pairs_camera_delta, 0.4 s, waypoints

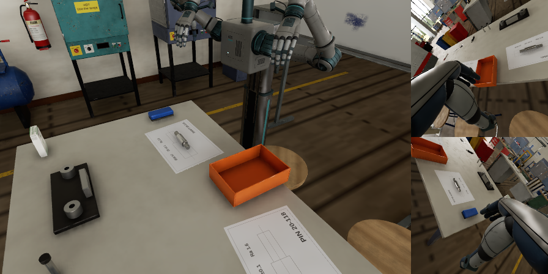R -79 -459 1184, 2 81 59, -45 53 -72, 93, tips 15 -10 122, 21 103 119, 4 105 123, -13 105 119, -28 101 98. L 262 -285 886, 2 81 59, 48 -52 70, 82, tips 15 1 122, 21 -95 121, 4 -96 123, -12 -96 120, -28 -96 101. Camera 1492, -2 -81 -59

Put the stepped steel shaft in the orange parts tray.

R: position x=-1 y=+1 z=+0 rotation rx=+0.0 ry=+0.1 rz=-0.1 | L: position x=-83 y=+48 z=+14 rotation rx=-0.2 ry=+6.0 rz=+4.6 grip=-27 thumb thumb_x=+0 thumb_y=-14 thumb_z=+0 index index_x=+0 index_y=+14 index_z=+1 middle middle_x=+0 middle_y=+11 middle_z=+0 ring ring_x=+0 ring_y=+15 ring_z=+0 little little_x=+0 little_y=+7 little_z=+3
